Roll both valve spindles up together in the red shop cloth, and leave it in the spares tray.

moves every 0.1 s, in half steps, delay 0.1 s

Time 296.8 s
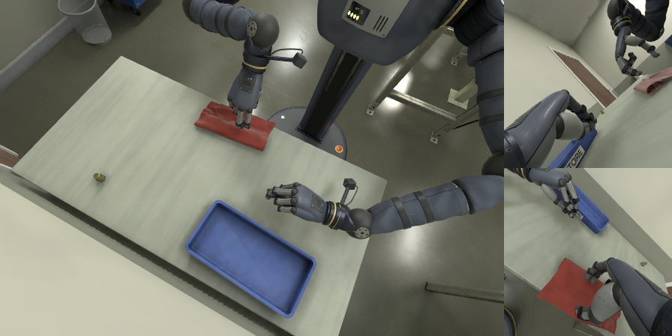C569 R501651346503600505458505409052t515513624i524580625m507580625r490540566l479539559e464627427 L519652289419556517551582473000t515457625i524450625m506451625r490459562l478460556e636608290

R451508472493512504500
R458510477495510505500
R475506487
R491502496
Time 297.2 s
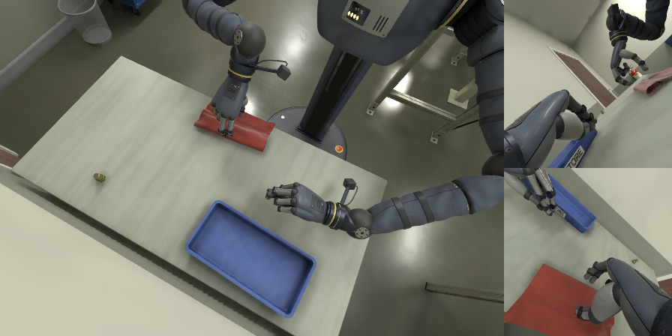C569 R493652341500600501452501412052t515513624i524580625m507580625r490540566l479539559e464627429 L519653289419556517551582473000t515457625i524450625m506451625r490459562l478460556e636608290

R500500500498500500500
hold
hold
hold
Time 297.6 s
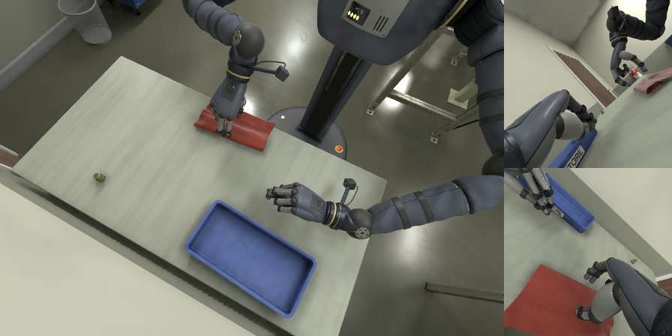C569 R493652341500600500452500412052t515513624i524580625m507580625r490540566l479539559e464627429 L519652289419556517551582473000t515457625i524450625m506451625r490459562l478460556e636608290

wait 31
R497508495498492500500t500501500i500499500m500499500
R493516489498486500500t501506499i500498500m500497499
R492520492498486500500t500504500i500497500m500497500e495492515
R495520495498490500500t500504500i500498500e497494515
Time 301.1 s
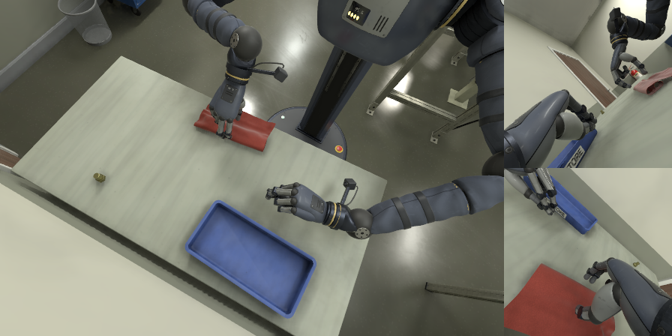C569 R492655339500600499458499409047t515517624i524579625m507578625r490540566l479539559e464626431 L519652289419556517551582473000t515457625i524450625m506451625r490459562l478460556e636608290

R498520498t500508500i500496500m500496500r500500498l500500498e500500510
R500520498t500502500i500499500m500499500r500500501l500499500
R500516498t500506499i500496500m500496499r500500499l500500499
R500514500t500496500i500500501m500501500r500500501l500500501
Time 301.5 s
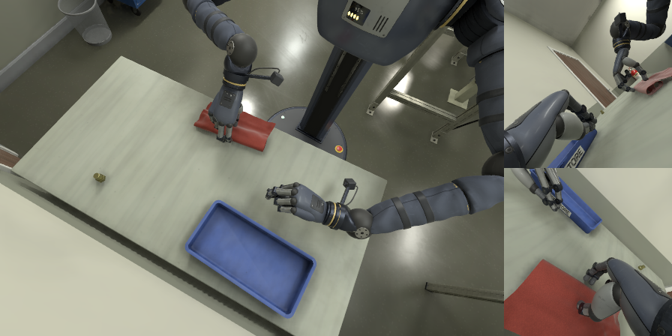C569 R491659339500600498460498408039t515522624i524576625m507575625r490540565l479539559e464627433 L519652289419556517551582473000t515457625i524450625m506451625r490459562l478460556e636608290

R500512502i500501500m500501500
R500510500t500494501i500501500
R500508500t500497500
Rt500499500
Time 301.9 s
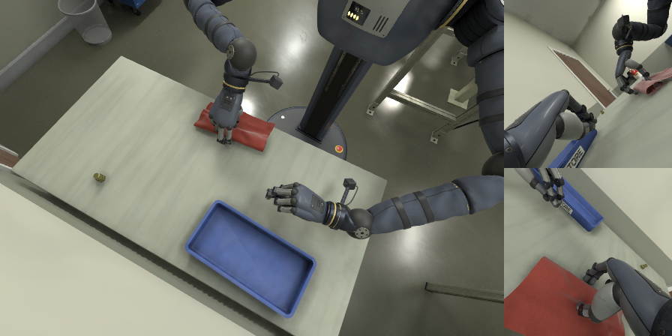C569 R491661339500600498461498408043t515518624i524576625m507576625r490540566l478539559e464627433 L519652289419556517551582473000t515457625i524450625m506451625r490459562l478460556e636608290

hold
R498504500
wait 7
Rt500500501
hold
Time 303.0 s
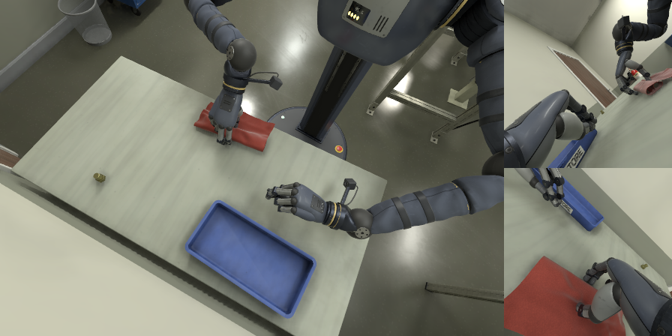C569 R491661339500600498461498408043t515518624i524575626m507576625r490540566l478539559e464627433 L519652289419556517551582473000t515457625i524450625m506451625r490459562l478460556e636608290

hold
hold
hold
hold
hold
hold
hold
Rt500500499
hold
hold
hold
hold
hold
hold
hold
Rt501500501
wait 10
Rt500499500
hold
hold
hold
hold
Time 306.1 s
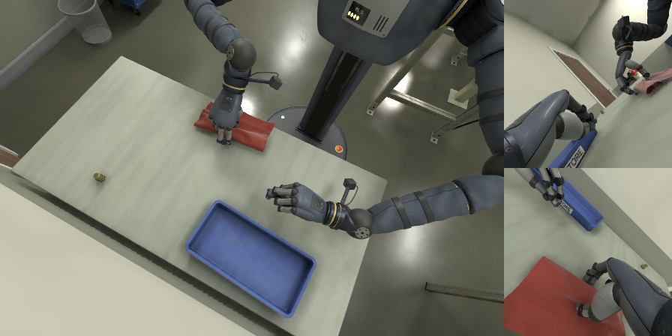C569 R491662339500600498461499408043t515518624i524575626m507576625r490540566l478539559e464627433 L519652289419556517551582473000t515457625i524450625m506451625r490459562l478460556e636608290

hold
hold
hold
Rt499500500
hold
hold
hold
hold
hold
hold
Rt500500499
hold
hold
Rt500500501
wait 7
R500504502t500502500i500498500m500499500
R501502504t500505500i500495500m500496500
R501502504i500495500
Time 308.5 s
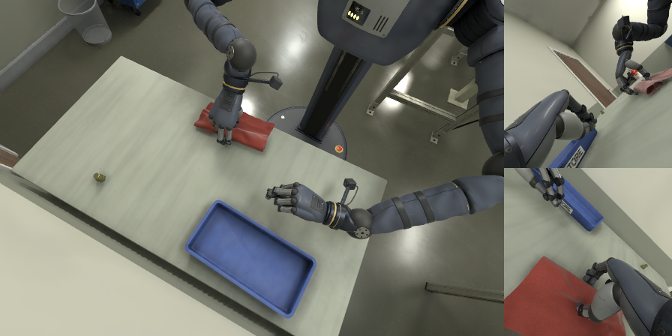C569 R491661339500600498461499408041t515519624i524574626m507575625r490540566l478539559e464627433 L519652289419556517551582473000t515457625i524450625m506451625r490459562l478460556e636608290

R501504504t500505500i500495500m500496500
Rt500505500i500494500m500496500
Ri500494500m500496501
R500504500t500505500i500494500m500496501
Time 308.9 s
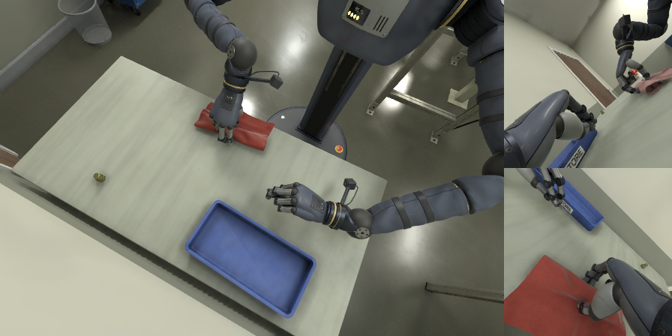C569 R491661339500600498460498408031t515523625i524568626m506570625r490540566l478539559e464627434 L519652289419556517551582473000t515457625i524450625m506451625r490459562l478460556e636608290

Rt500506500i500493500m500495500
Ri500492499m500493499
Rt500503499i500491499m500493499
Ri499495499m500493499
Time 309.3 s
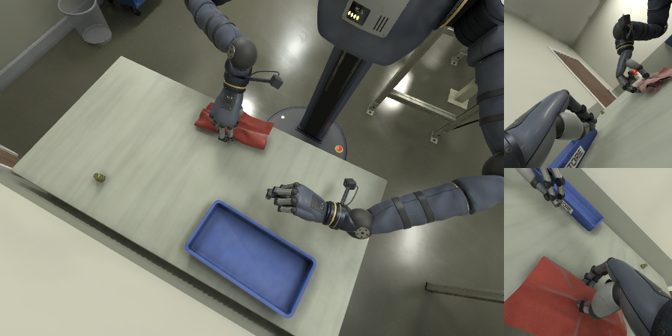C569 R491661339500600498460498408028t515523625i524565627m507567626r490540566l478539559e464627434 L519652289419556517551582473000t515457625i524450625m506451625r490459562l478460556e636608290

Rt501511498i499493498m499496498
Rt502522495i498489496m499491496r500500498l501500498
Rt503532490i498485494m499487494r500500497
Rt503533489i497485494m499486494r500500497l501500497
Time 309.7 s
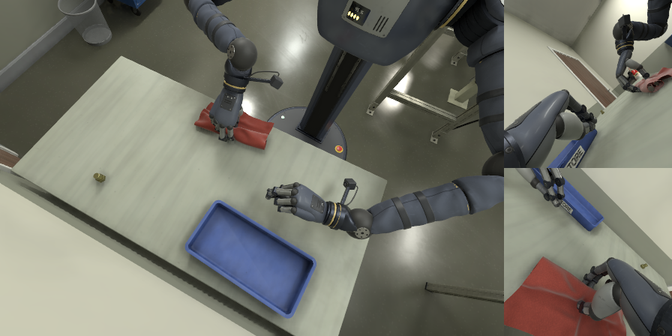C569 R491661339500600499460499408018t515527624i524559625m506562625r490540565l479539558e464627434 L519652289419556517551582473000t515457625i524450625m506451625r490459562l478460556e636608290

Rr500500497
Ri498487496r500500497l501500498
Rt503525490r500500497l500500498
Rt504526490i498486495m500489496r500500497l500500498
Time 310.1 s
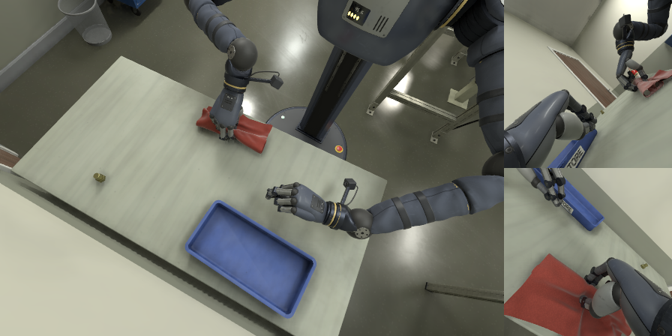C569 R492662339500600498461498408012t514532623i523558625m506560624r490540561l479539555e464627434 L519652289419556517551582473000t515457625i524450625m506451625r490459562l478460556e636608290

Rl500500498
Rt503527490i497485495r500501497l500501498
Ri498485494m499488495l500501498
hold
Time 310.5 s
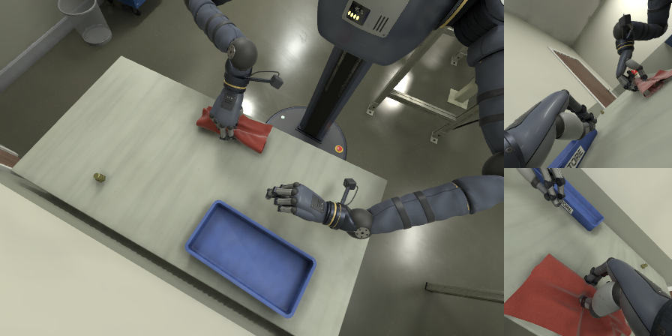C569 R492661339500600498461498408011t515532624i523558626m507559624r490540558l479540553e464627434 L519652289419556517551582473000t515457625i524450625m506451625r490459562l478460556e636608290

Rt504528489i498484494r499501499l500501499
Ri497485494
Rr500502499l500501499
Ri496485494m498488495
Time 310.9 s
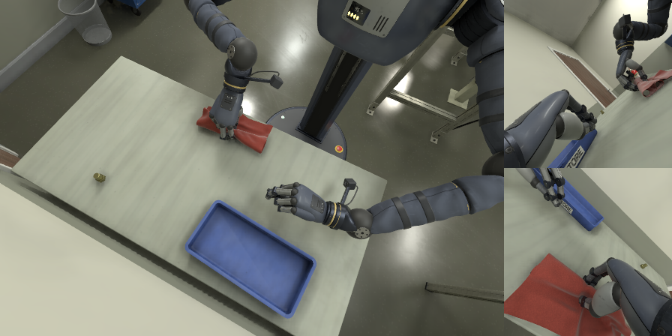C569 R491661339500600498460498408011t515531624i525557625m507559624r490541556l478541551e464627434 L519652289419556517551582473000t515457625i524450625m506451625r490459562l478460556e636608290

hold
hold
hold
Rt504529489
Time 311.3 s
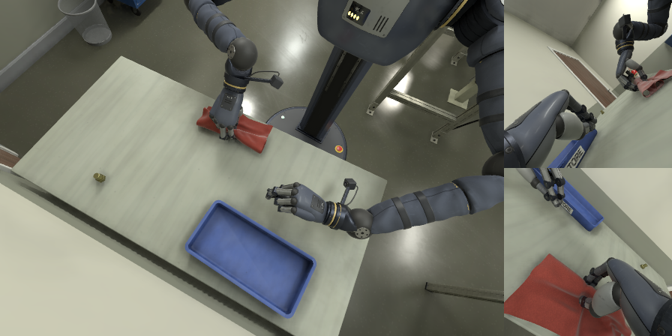C569 R491661339500600498461498408011t514531624i524557626m506558624r490543556l478541551e464627434 L519652289419556517551582473000t515457625i524450625m506451625r490459562l478460556e636608290

hold
hold
Rt504530488i497484494
hold
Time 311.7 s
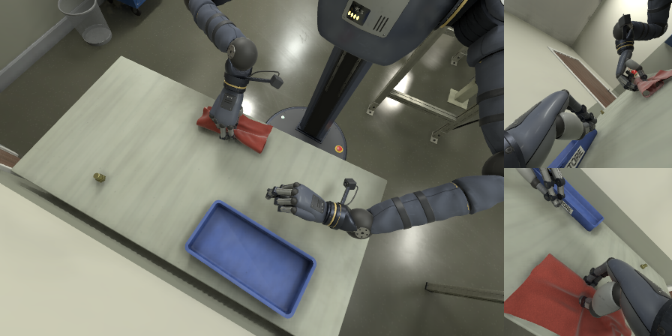C569 R491661339500600498461498408011t514531624i524557626m506558624r490543556l478541551e464627434 L519652289419556517551582473000t515457625i524450625m506451625r490459562l478460556e636608290

hold
hold
hold
hold
